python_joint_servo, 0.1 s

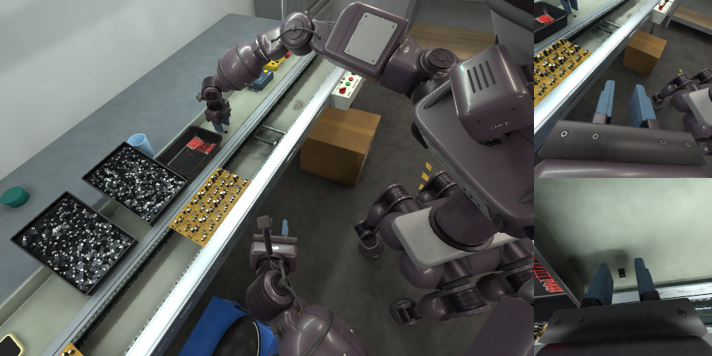R joints -58 136 55 56 126 -58 36, 749 -600 782, 2 -4 -100, -70 -71 1, 34. L joints 86 48 -40 101 -62 62 -59, 667 -25 920, -30 -88 -37, -94 35 -6, 26. Torso joints 80. Camera 703 238 1481, -7 -59 -80, -96 25 -10
right.servo_j([-1.010, 2.367, 0.966, 0.975, 2.196, -1.020, 0.633])
right.gripper.move(0.034)
left.servo_j([1.498, 0.830, -0.698, 1.765, -1.080, 1.075, -1.022])
left.gripper.move(0.026)
torso.move(0.080)

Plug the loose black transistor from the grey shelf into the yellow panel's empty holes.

right.servo_j([-1.035, 2.389, 0.971, 0.946, 2.214, -1.011, 0.620])
right.gripper.move(0.022)
left.servo_j([1.498, 0.831, -0.698, 1.767, -1.081, 1.074, -1.022])
